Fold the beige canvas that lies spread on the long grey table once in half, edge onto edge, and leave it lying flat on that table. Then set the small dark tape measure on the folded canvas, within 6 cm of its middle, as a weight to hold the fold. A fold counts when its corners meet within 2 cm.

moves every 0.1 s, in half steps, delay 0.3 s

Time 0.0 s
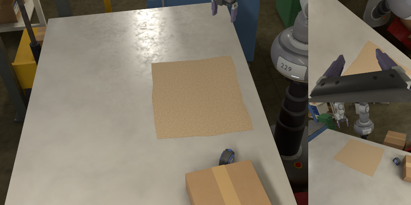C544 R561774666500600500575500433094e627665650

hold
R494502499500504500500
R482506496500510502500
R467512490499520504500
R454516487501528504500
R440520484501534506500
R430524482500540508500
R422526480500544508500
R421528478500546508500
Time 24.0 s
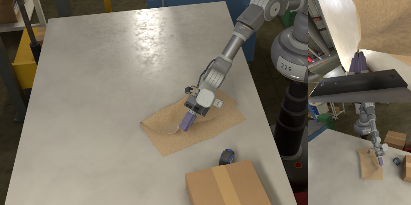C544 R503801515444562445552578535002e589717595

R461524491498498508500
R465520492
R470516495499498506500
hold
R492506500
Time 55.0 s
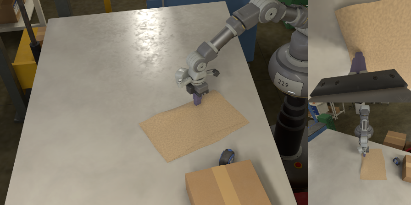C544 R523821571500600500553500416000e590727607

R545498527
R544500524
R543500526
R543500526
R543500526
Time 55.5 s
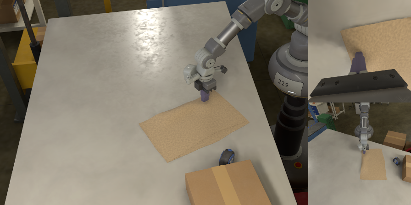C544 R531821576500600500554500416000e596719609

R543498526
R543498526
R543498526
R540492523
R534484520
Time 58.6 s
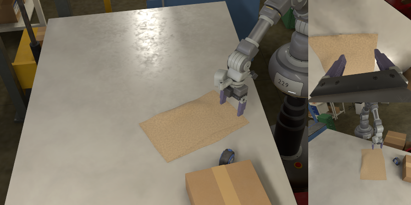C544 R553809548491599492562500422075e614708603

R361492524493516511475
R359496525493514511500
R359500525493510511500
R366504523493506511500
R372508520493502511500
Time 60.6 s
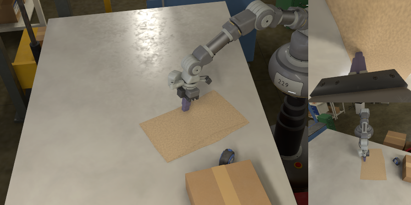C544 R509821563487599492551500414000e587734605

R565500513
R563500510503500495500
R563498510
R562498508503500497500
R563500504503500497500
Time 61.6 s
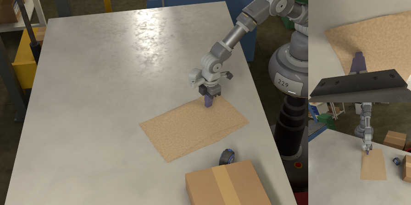C544 R535821567496600498550500414000e598719606

R561498491
R559492491
R556482490
R545470490
R538458488500500500516
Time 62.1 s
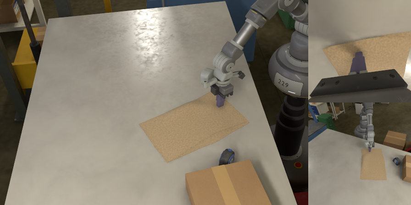C544 R546821566496600498551500414000e605712606

R530450478
R526446467500500502540
R525456444497492503540
R523468427497482505540
R523484419495478505540
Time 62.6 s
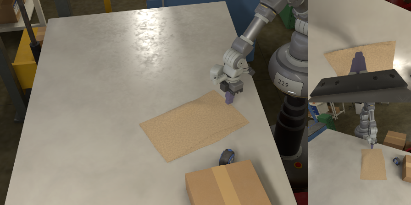C544 R556814563496600498550500414006e612707607

R518494422497478505537
R515498434495482505500
R512498447497484505500
R508500467
hold
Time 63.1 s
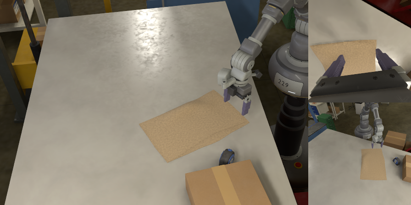C544 R560809549493600495560500420094e616706603

hold
hold
hold
R495492485495498503494
R490486465492494506483
R483476439487490511500
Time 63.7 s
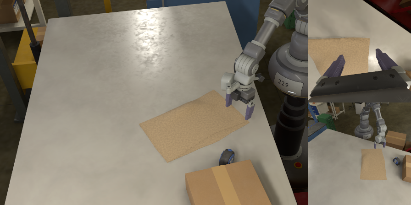C544 R561809543492599493564500424094e617708601

R477470421484488515468
R472466399480486518500
R469466384477484519500
R467472376477482521500
R466480377477482521500
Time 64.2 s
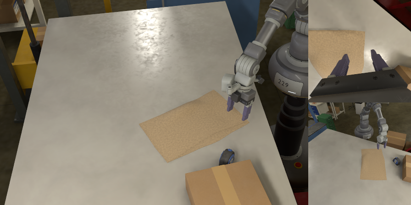C544 R560807537488599489567499426066e616709599

R467486386479484520500
R470492397481488518500
R475496410484490515500
R480498424485492513500
R485498439488492509500
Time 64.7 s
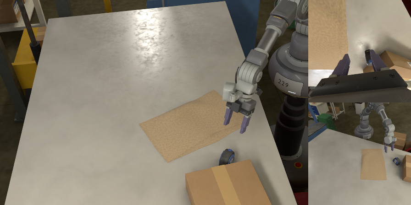C544 R552801512477593471576499435062e614716592

R490498455490494508500
R494498472
R497500487
hold
hold
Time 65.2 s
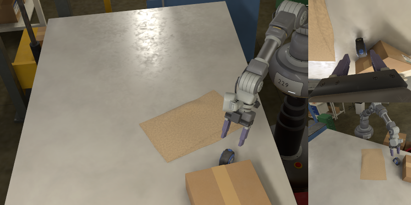C544 R548800497472588462580499439062e612724585

hold
R497512495
R492526488500498502500
R486546480
R483560474500496502500
R480564471
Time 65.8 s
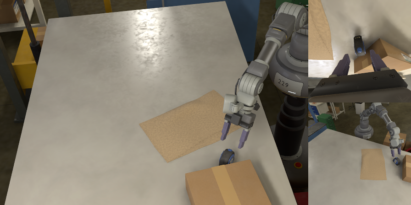C544 R548800495471587460580500440062e612726585

R480564473
R481556475
R485548478
R488536483
R491528486
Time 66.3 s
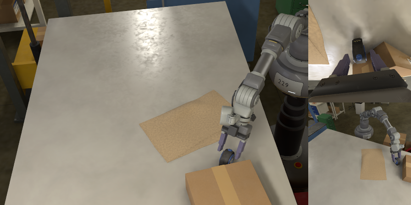C544 R545810490471587459581500442062e608736580

hold
R498508498
hold
R500500500500500500496
hold
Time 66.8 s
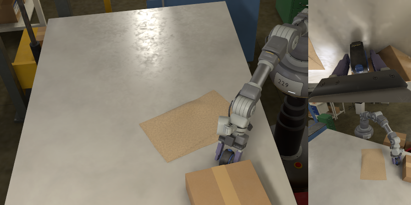C544 R542820486471587459581500442062e606746577

hold
hold
hold
R502500502500500500496
hold
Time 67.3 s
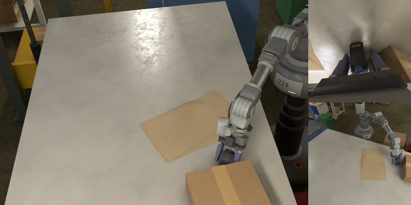C544 R542820486471586459581500442062e606746576

R500498500500500500496
R500498500
R500498500500500500496
hold
R500498500500500500496
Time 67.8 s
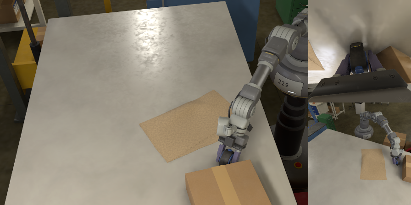C544 R542820486471586459581500442050e606746577

hold
R500500500500500500496
hold
R502500502500500500496
hold
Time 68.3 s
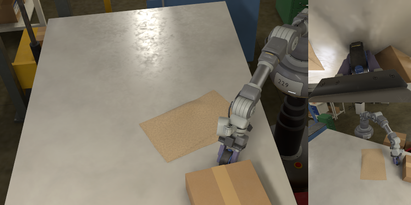C544 R542820486471587459581500442037e606746576

hold
R500498500
R500498500500500500496
hold
hold
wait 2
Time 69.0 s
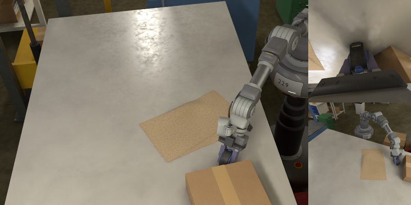C544 R542820486471587459581500442036e606746576

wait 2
R500482508500502500500
R496466518
R490446535498504500500
R484438554500506500500
R469444575500512500500
R455458596500516500500
R442474610500520498500
R436488617500520498500
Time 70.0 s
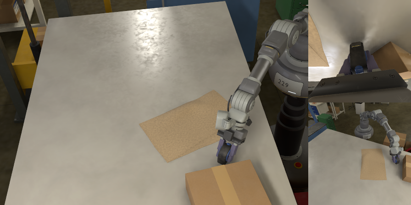C544 R540814490470586459580500440036e606739580

R436494619500520498500
R436496619502520500500
R437496615502520500500
R440498609502520500500
R445506598500518500500
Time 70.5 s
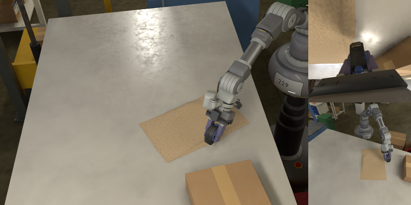C544 R531808509466586463573500432036e604727590

R451512587500516500500
R464522570500512500500
R474532551
R484536533
R489532522500502500500
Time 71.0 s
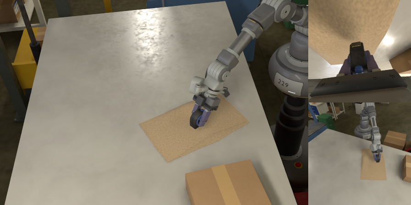C544 R517809533461586468562500422036e600722599

R495520513
hold
hold
hold
hold
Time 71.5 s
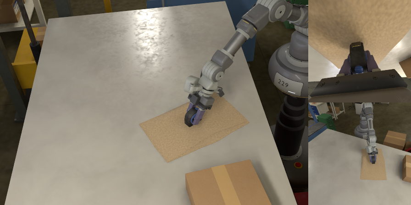C544 R513816540460587470560500420036e596724602

R500498500
R500502500
R500506500
R502510500
R502510500
R502510500
R502508500
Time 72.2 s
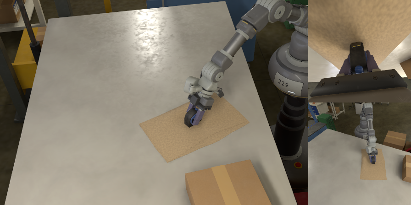C544 R513817540460587470559500420036e596724602

R500510502
R500508502
R500510502
R500498500500500500540
R500498500500500500540
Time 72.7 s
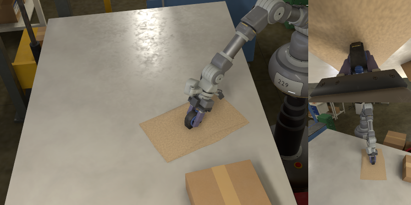C544 R513819540460587470560500420036e596725601

R500498500500500500540
R502498500500500500540
R502500500500500500540
R500500500500500500521
hold
R505488503
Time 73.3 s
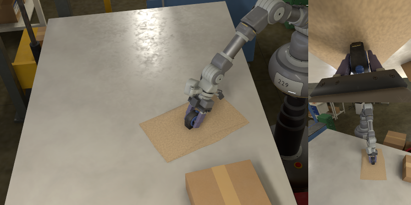C544 R513819540460586470559500420049e596725601

R514472509
R525448518
R535428526500500500503
R545416535503500495500
R558410544509500490505
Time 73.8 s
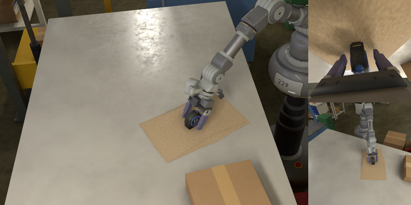C544 R514818541460586470559500420080e596724601

R565418548515500481500
R568428551518500475504
R563442547518500473500
R556454542518500475500
R547464535515500479500
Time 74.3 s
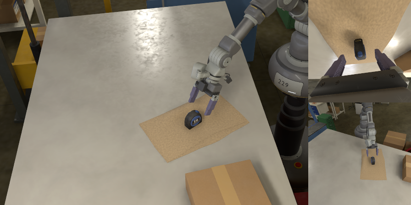C544 R523802548463589473559500420088e605711608

R537472527514500483500
R525480518509500488500
R514488509506500491500
hold
hold
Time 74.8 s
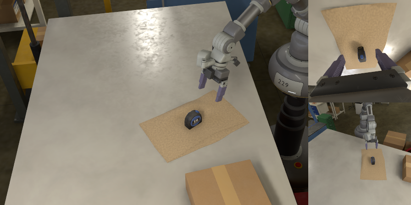C544 R533793556476595482559500420092e611705612

hold
hold
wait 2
R500502500
hold
hold
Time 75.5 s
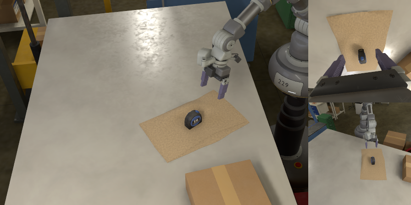C544 R536791557481597486559500420092e611705612

hold
hold
hold
hold
hold
hold
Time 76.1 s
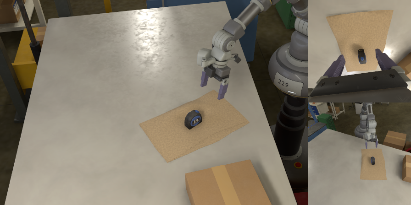C544 R536792557481597485559500420092e611705612

hold
hold
hold
hold
hold
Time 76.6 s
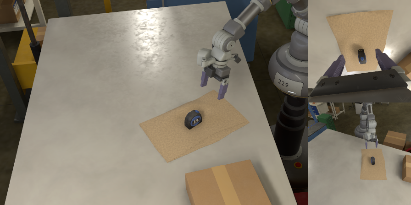C544 R536792557481597485559500420092e611705612

done
